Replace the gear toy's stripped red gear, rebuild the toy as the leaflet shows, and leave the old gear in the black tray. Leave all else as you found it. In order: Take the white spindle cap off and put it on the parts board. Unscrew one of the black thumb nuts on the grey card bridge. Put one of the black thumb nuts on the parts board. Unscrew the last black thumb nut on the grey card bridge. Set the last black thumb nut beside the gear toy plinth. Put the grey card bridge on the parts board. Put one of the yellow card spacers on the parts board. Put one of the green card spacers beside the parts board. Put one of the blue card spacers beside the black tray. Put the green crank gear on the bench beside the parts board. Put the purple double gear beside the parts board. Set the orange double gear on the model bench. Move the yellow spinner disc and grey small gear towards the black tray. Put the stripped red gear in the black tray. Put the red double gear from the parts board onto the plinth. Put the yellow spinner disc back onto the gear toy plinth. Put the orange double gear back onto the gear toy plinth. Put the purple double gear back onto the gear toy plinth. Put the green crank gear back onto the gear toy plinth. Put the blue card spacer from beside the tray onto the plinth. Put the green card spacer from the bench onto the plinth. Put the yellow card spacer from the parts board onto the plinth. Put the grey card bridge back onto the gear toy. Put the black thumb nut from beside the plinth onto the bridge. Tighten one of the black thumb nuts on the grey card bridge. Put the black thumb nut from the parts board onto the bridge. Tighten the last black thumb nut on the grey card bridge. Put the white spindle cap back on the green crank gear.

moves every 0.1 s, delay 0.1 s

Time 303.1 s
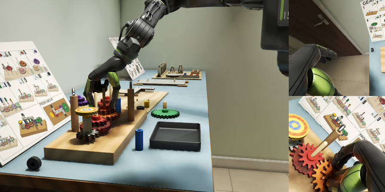C512 R470549456500600500400500498030t515524624i524569625m507569625r490540566l478539560e521469522 L508458396500600499594500535096t515512623i521394624m504394625r487393622l472396602e551443339

hold
hold
R502499502t500510500i500490500m500490500
R503498503t500504499i500498500m500499500
R503498502t500503500i500496500m500497500
R502498501t500502500i499496499m500499500
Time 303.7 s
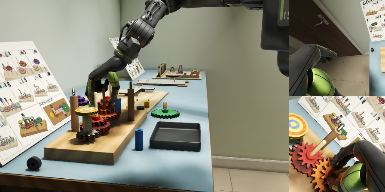C512 R471549456500600500400500498021t515529624i525566626m507563625r490540566l478539560e522469523 L507459396500600499594500535096t515512623i521394624m504394625r487393622l472396602e551443339

R501498500t501507499i499494499m500495499r500500499l501500498
R501497500t500503500i500495500m500496500r500500501l501500500
R501491500t500503499i500498500m500499500
R501483501t501510497i499496498m499497498r500501498l500501499
R501476501t501516495i498493497m499494497r500500497l500500497
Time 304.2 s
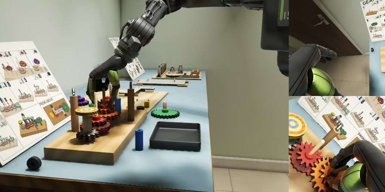C512 R471546457500600500400500498017t515530624i524562626m507562625r490540566l479539559e523468525 L507459396500600499594500535096t515512623i521394624m504394625r487393622l472396602e551443339

R500471500t501516495i498492497r500500497
R500469500t501516495i499491497m500494498r500500497l501500497e505490505
R500469501r500500497e504489503
R500470501t500516495r500500497l501501498e504489503
R501470499r500500497l500500498
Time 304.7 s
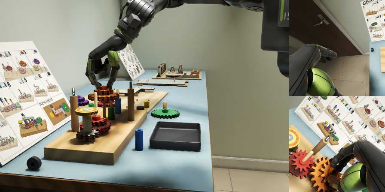C512 R471531457500600500400500498014t516532624i525562625m506561624r490540561l479539555e526463527 L508458396500600499594500535096t515512623i521394624m504394625r487393622l472396602e551443339

R505471495
R510473489500499500500t501513496i498493498m500495498r500501497l500500498
R520484476500497500500t501510497i498494498m500496498l500501498
R527495465500495500500
R530505461500495500500r499501499l500501499e480494475
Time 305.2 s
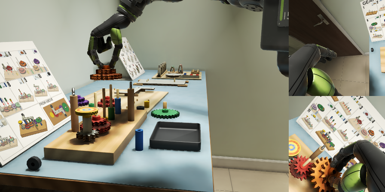C512 R476520450500600500400500495015t515532624i524562625m506562625r491541557l479540552e523459523 L508458396500600499594500535096t515512623i521394624m504394625r487393622l472396602e551443339

R531511461500495500500t502512496i499493498m500495498l500501499e479495472
R531516460500495500500t502513496r499502499e477498467
R530520460500495500500t502514496i498492498m500494498
R529523461500496500500t501513496
R529527463500496500500t501514496i498491497
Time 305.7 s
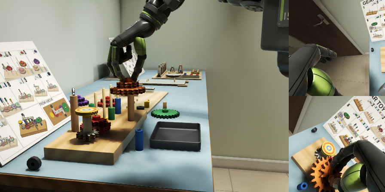C512 R490527430500600500401500486014t515532624i524562625m506562625r490543556l478541551e513458509 L508458396500600499594500535096t515512623i521394624m504394625r487393622l472396602e551443339

R527531466499496500500e483518457
R525535469499496500500e487521456
R522539474500497500500t502515495
R518540480500497500500
R512536488
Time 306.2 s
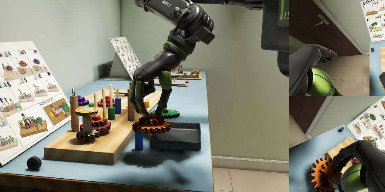C512 R505548411500600500402500479014t515532624i524561625m506561625r490543556l478541551e503473482 L508459396500600499594500535096t515512623i521394624m504394625r487393622l472396602e551443339

R506529495e500519489
R502520499
R500513500
hold
hold
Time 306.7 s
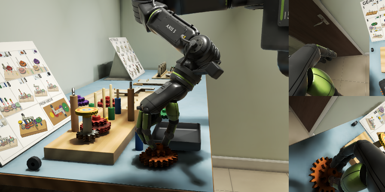C512 R507561409500600500402500478014t515532624i524561625m506561625r490543556l478541551e504480479 L508458396500600499594500535096t515512623i521394624m504394625r487393622l472396602e551443339

R501499500
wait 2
R501500500
R501502500
R501503500
R501502500
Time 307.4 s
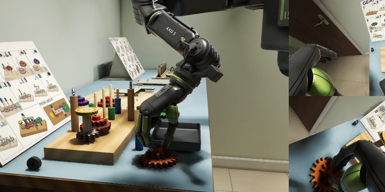C512 R507562409500600500402500478014t515532624i524561625m506561625r490543556l478541551e504481479 L508459396500600499594500535096t515512623i521394624m504394625r487393622l472396602e551443339

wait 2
Rt501508498i499496499m500497499
Rt499500500i500499500m500499500
Rt500498500i500502500m500502500
Rt500496500i500504500m500504500
Rt500492500i500510500m500510500r500499502l500499501
Rt500492500i500511500r501497503l500498505
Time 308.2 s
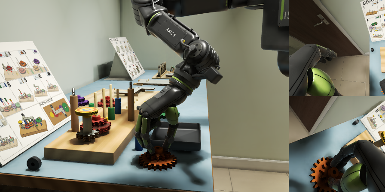C512 R506562409500600500402500478021t515528624i524564625m506564625r490543556l478541551e504481479 L507459396500600499594500535096t515512623i521394624m504394625r487393622l472396602e551443339

Ri500510500r500498506
Rr500499504
Rl501500502
R501499500r500500502
R501495500r500500502l501500502
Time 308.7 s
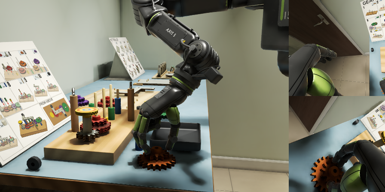C512 R507562410500600500402500478037t514521624i524575625m506572625r490540562l479539556e504481479 L508458396500600499594500535096t515512623i521394624m504394625r487393622l472396602e551443339

R501487500i500499500r500500502l500500502
R497477502500497500500i500497500r500500502e499482508
R490468505500494500500i500497500r500500502l500500502e500472517
R481464508500491500500i500498500r500500502
R471465511500490500500
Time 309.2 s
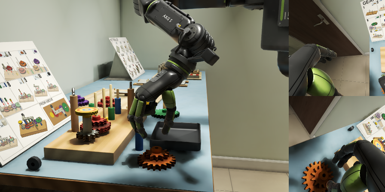C512 R502550412500600500405500470036t514521624i524573625m506572625r490540566l478539559e504470487 L508458396500600500594500535096t515512623i521394624m504394625r487393622l472396602e551443339

R464470513500490500500
R461476514500491500500
R459480516500491500500e511483526
R458482518500491501500e511484522
R458486518500491501500
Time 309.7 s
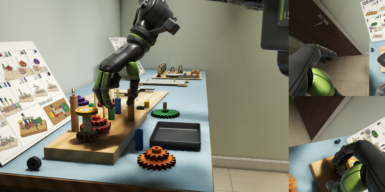C512 R480537420500600500412500453036t514521624i524572625m506572625r490540566l478539560e510459503 L507459396500600499594500535096t515512623i521394624m504394625r487393622l472396602e551443339

R459492516500489500500
R466499513500489500500
R480509507500491501500
R492512503500494501500
R498506500
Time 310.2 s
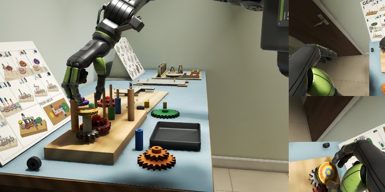C512 R465538426500600500420500440036t514521624i524572625m506572625r490540566l478539560e512459507 L507459396500600499594500535096t515512623i521394624m504394625r487393622l472396602e551443339

hold
hold
hold
R502504497t501487500i500513500m500513500
R501509495t501485500i500515500m500515500
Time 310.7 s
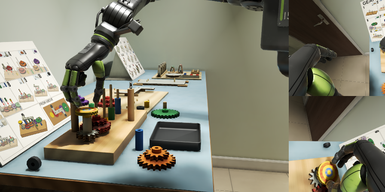C512 R464540426500600500421500439042t515518624i524576625m506575625r490540566l478539560e511460506 L508458396500600499594500535096t515512623i521394624m504394625r487393622l472396602e551443339

R500511496m500512500
R501509498t500495500
R502504499
R502500499
hold
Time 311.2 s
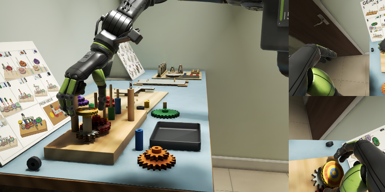C512 R464544425500600500421500439066t515506624i524587625m506587625r490540566l478539560e510463505 L507459396500600499594500535096t515512623i521394624m504394625r487393622l472396602e551443339

hold
Rt500507500i500493500m500494500
Rt500503500i500498500m500499500
Rt500509500i500496500m500497500r500500499l500500499
Rt500505500i500495500m500495500r500501500l501500500
Rm500495500r500500501
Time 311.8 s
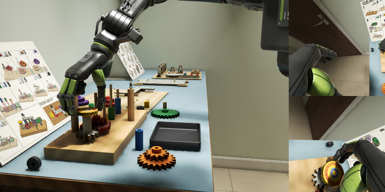C512 R464544425500600500421500439055t515513624i524582625m506584625r490540566l478539559e510463505 L507459396500600499594500535096t515512623i521394624m504394625r487393622l472396602e551443339

Rt500498500i500495500m500495500r500500501
Ri500500501m500495500
Rt500506500i500498500m500498500r500500499l500500499
Rt501515498i499495499m500497499r500500497l500500497
Rt501520497i499492498m500495498
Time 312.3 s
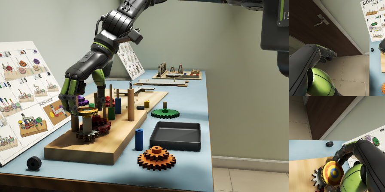C512 R464544425500600500421499439049t515514625i524578626m506578625r490540566l479539559e510463505 L507459396500600499594500535096t515512623i521394624m504394625r487393622l472396602e551443339

Rt501517497i499492499m500493498r500500497l501500497
Rt501517497i499490499m500491498r500500497
Rr500500497l500500498
Rr500500497l500500498
R501497499
R502490499r500501497l500501498
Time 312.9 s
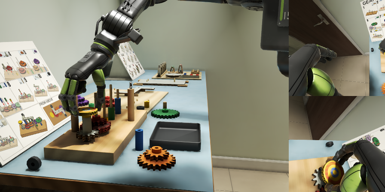C512 R464544425500600500421500439047t515515624i524578625m506578625r490540560l479539555e510463505 L508459396500600499594500535096t515512623i521394624m504394625r487393622l472396602e551443339

R502482498e501488499
R502476499
R502472499r499501498l500501498
R501470500500499500500
R502468502500497500500
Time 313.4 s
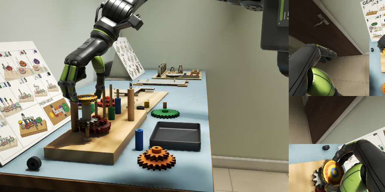C512 R464535424499600500421499439047t515515624i524578625m506578625r490541557l479541552e512457506 L508458396500600499594500535096t515512623i521394624m504394625r487393622l472396602e551443339

R508463509501495500500r500502499
R515459515501493500500
R523463522500492500500e522490530
R529470529500492499500
R535480533500492499500
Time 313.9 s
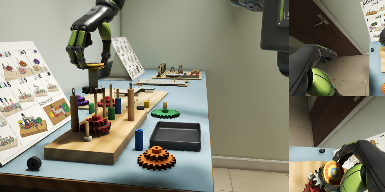C512 R470515431499600500428499431047t515515624i524577625m506578625r490543556l478541551e520451517 L507459396500600500594500535096t515512623i521394624m504394625r487393622l472396602e551443339

R538489535500493500500
R539497537500493500500
R539504538501493499500
R537510537501494499500
R535515536501494499500
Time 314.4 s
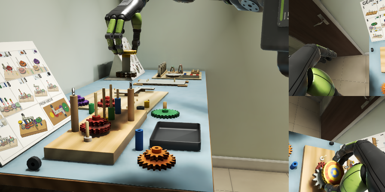C512 R492511453499600499439499421047t515515624i524577625m506578625r490543556l478541551e545465541 L508458396500600499594500535096t515512623i521394624m504394625r487393622l472396602e551443339

R534519535501494499500
R533522533500494499500e550538515
R531526532500494500500e554540510
R530529532501494500500e555535505
R529532530501494499500e552527500
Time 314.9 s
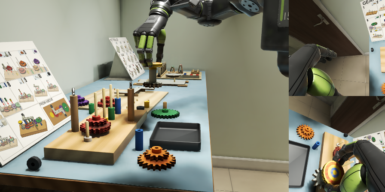C512 R507522469499600499447499415047t515515624i524577625m506578625r490543556l478541551e568483548 L508458396500600499594500535096t515512623i521394624m504394625r487393622l472396602e551443339

R527534527501493499500e548520497
R521537523501493500500e538512496
R515540518500493500500e526507496
R510536511500494500500e513505497
R506529505501496500500e504502499
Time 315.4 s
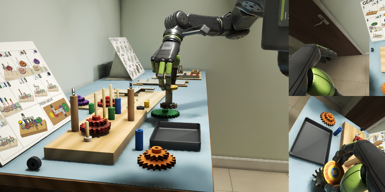C512 R521544484500600499459499409047t515515624i524577625m506578625r490543556l478541551e592493546 L508458396500600499594500535096t515512623i521394624m504394625r487393622l472396602e551443339

R503522501501498500500e500502500
R502514499
R501506499
hold
hold
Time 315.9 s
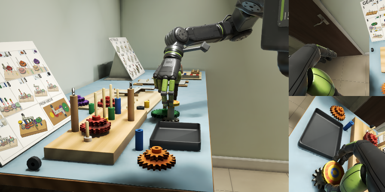C512 R521553485500600500462500408047t515515624i524577625m506578625r490543556l478541551e591494546 L508458396500600499594500535096t515512623i521394624m504394625r487393622l472396602e551443339

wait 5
R502500499
R502502499
R502502499t500518497i500491499l500501500
R502501499
hold
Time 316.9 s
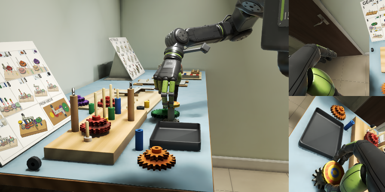C512 R522554484500600500462500408047t515515624i524577625m506578625r490543556l478542551e592494546 L508458396500600499594500535096t515512623i521394624m504394625r487393622l472396602e551443339

hold
R501500500
hold
Rt501514498i499494499m500494499
Rt500505500i500498500m500498500
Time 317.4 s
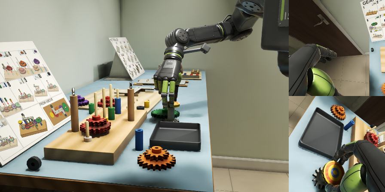C512 R522554484500600500462500408047t514515624i524577625m506578625r490543556l478542551e592494546 L508459396500600499594500535096t515512623i521394624m504394625r487393622l472396602e551443339

R502500499t500499500i500501500m500501500
Rt500497500i500503500m500503500
Rt500496500i500505500m500505500
Rt501492500i500509500m500509500r500498504l501498503
Rm500506500l501497504
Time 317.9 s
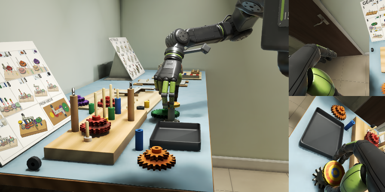C512 R522555484500600500462500408056t514511624i524582625m506582625r490543556l478542551e592494546 L508459396500600499594500535096t515512623i521394624m504394625r487393622l472396602e551443339

Rt501496500i499504500r500498507l500499503
Rr500500504l500499502
Rr500500504l500500502
R500497499
R501490499t500501500r500500502l500500502
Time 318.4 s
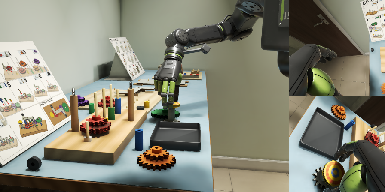C512 R522554484500600500462500408067t515506624i524588625m506587625r490541564l478540556e591494546 L508458396500600499594500535096t515512623i521394624m504394625r487393622l472396602e551443339

R501482499500499500500r500500502
R499472495500494500500l501500502e493497502
R494465490500488500500r500499501e478495503
R482466483500485500500l501500502e454480506
R469470477500484500500e435462506
